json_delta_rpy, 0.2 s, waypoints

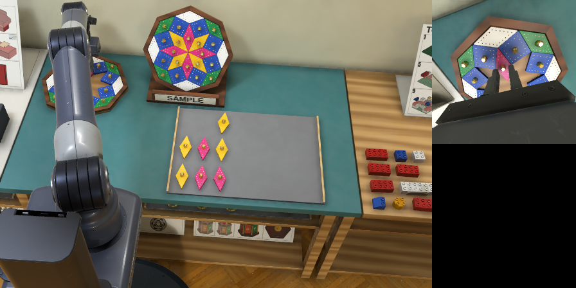R 705 165 45, -1 0 -100, 1 -100 0, 22. Base. Camera -560 -291 1296, 61 0 -79, 5 -100 4

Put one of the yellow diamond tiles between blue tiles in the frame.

{"arm": {"position": {"x": -12.6, "y": -9.6, "z": 15.2}, "rotation": {"roll": -0.1, "pitch": 0.0, "yaw": -1.0}}, "base": {"forward": 0.1, "left": 0.0, "turn_left": 0.0}}
